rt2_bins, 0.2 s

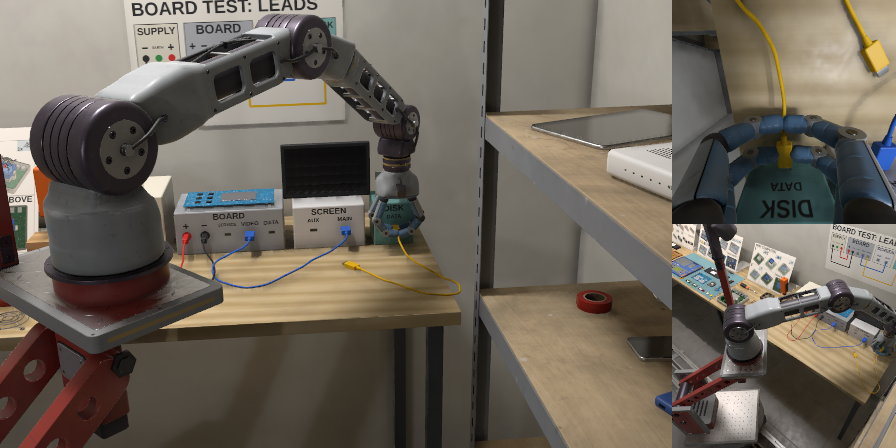R 958 90 840, 0 0 -100, -74 67 0, 0, tips 19 -7 132, 18 6 131, -18 14 131, -18 -14 131. Base. Camera -303 -957 1437, 68 66 -33, 69 -72 -3

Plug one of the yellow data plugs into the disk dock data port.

0 129 130 128 128 128 128 255 128 128 128 128 128 128 128 128 128 128 128 128 128 128 128
